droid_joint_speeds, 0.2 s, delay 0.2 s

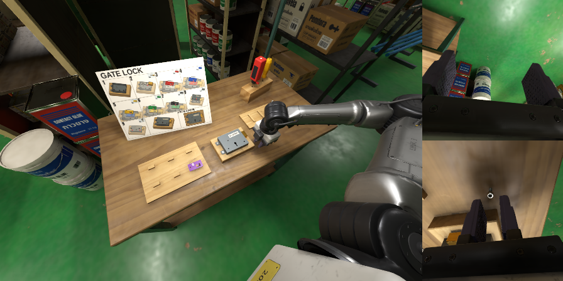R joints 104 90 -121 130 -101 77 144, 327 -425 41, 1 0 -100, -97 22 0, 22. L joints 137 5 51 117 35 91 41, 46 519 444, 0 0 -100, 0 100 0, 94. Torso joints 306. Base. Head -39 58. Camera 213 -44 581, 41 -34 -85, -64 -77 0

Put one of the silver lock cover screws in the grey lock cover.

[-0.09, -0.06, -0.05, -0.06, -0.07, -0.12, 0.02, 0.77, 0.00, 0.00, 0.00, 0.00, 0.00, 0.00, 0.00, 0.00, 0.000, 0.000, 0.000, 0.00, 0.00, 0.00]
